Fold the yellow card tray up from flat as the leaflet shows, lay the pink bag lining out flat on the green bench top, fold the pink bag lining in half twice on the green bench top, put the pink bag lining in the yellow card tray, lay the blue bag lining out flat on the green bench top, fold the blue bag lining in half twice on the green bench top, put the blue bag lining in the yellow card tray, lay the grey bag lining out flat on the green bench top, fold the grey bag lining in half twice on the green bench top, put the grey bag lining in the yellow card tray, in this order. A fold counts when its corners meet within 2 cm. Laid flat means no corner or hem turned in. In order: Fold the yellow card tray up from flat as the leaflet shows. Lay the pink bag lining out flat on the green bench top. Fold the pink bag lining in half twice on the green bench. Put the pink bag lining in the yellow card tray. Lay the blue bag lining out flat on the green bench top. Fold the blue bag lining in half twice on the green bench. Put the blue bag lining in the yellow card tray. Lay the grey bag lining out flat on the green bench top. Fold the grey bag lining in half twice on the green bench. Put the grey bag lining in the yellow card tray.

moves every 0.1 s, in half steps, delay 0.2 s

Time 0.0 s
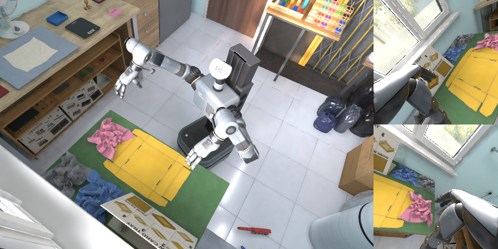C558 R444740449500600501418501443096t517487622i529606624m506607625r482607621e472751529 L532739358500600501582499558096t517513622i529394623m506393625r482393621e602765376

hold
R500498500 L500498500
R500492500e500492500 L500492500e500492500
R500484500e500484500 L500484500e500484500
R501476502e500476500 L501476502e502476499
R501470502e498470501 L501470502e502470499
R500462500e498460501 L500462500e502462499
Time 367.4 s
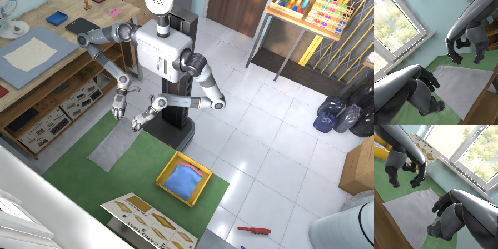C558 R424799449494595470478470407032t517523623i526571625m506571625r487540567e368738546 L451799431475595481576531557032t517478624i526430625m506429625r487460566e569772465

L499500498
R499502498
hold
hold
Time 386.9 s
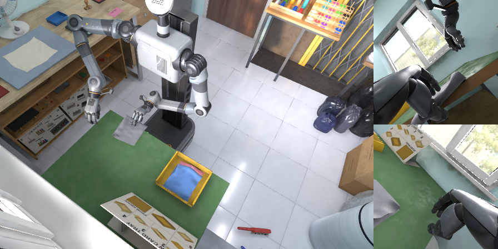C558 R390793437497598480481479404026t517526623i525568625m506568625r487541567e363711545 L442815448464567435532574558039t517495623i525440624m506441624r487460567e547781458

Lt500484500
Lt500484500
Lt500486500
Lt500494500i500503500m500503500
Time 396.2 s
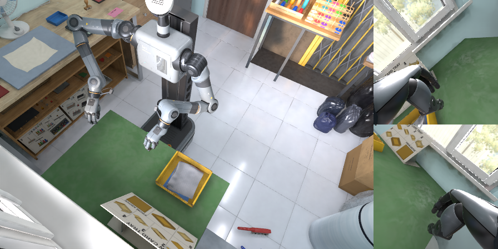C558 R390793437497598480481479404026t517526623i525568625m506568625r487541567e363711545 L470779394489598485562518577026t517475623i525432624m506432624r487460567e554780462

hold
L501500502501502502500
hold
hold
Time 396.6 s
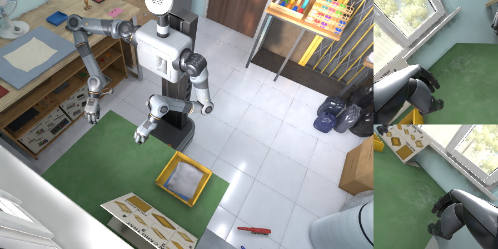C558 R390794437497598480481479404026t517526623i525568625m506568625r487541567e363711545 L461780401490599487564517575026t517475623i525432624m506432624r487460567e551781461

hold
hold
hold
hold
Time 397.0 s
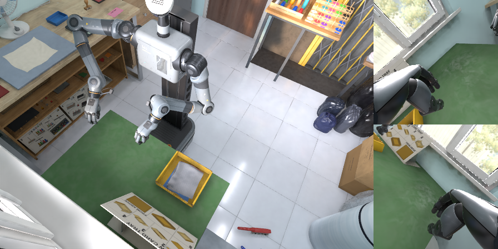C558 R390794437497598480481479404026t517526623i525568625m506568625r487541567e363711545 L461780401489599487565517574026t517475623i525432624m506432624r487460567e551781461

hold
hold
hold
hold
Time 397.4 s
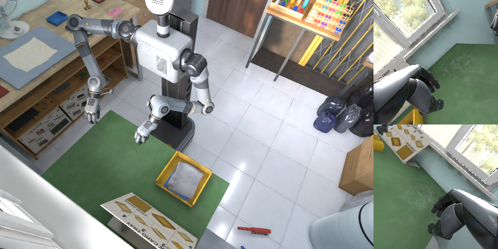C558 R390793437497598480481479404026t517526623i525568625m506568625r487541567e363711545 L461780401489599487565517574026t517475623i525432624m506432624r487460567e551781461

hold
hold
hold
hold
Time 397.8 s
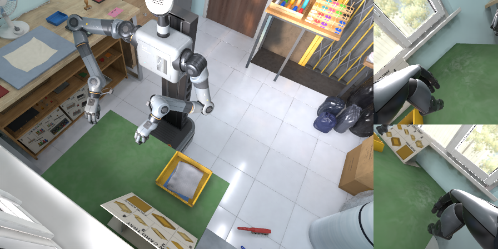C558 R390793437497598480481479404026t517526623i525568625m506568625r487541567e363711545 L461780401489599487565517574026t517475623i525432624m506432624r487460567e551781461

done
